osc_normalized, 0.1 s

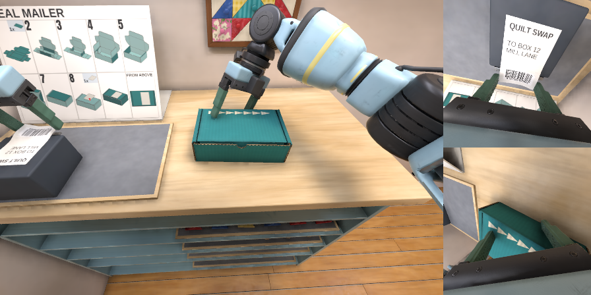R 624 -49 905, -21 40 -89, 43 -79 -45, 97. L 547 380 950, 22 0 -98, -1 100 0, 74. Base. Head -3 46. Camera 231 -4 1181, 70 -4 -72, -5 -100 0

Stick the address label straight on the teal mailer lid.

[0.000, 0.000, 0.000, 0.000, 0.000, 0.000, -0.75, -0.002, -0.003, 0.004, -0.003, -0.046, -0.001, -0.34, 0.000, 0.000, 0.000, 0.000, 0.000]
